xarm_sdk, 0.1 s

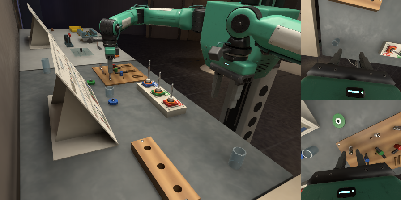R 559 -326 61, 0 0 -100, -26 -97 0, 32. L 435 298 184, 0 0 -100, 0 -100 0, 57. Base. Camera 888 658 453, -45 -76 -48, -88 47 7
right.set_servo_cartesian([559.5, -326.5, 61.4, -180.0, 0.1, -15.1])
right.set_gripper_position(244)
left.set_servo_cartesian([434.8, 298.3, 183.9, 179.8, -0.1, -0.1])
left.set_gripper_position(440)
base.move(0.0, 0.0, 0.0)

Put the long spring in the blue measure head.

right.set_servo_cartesian([559.9, -325.8, 50.3, -179.9, 0.0, -15.0])
left.set_servo_cartesian([434.6, 298.2, 183.9, 179.7, -0.2, -0.1])
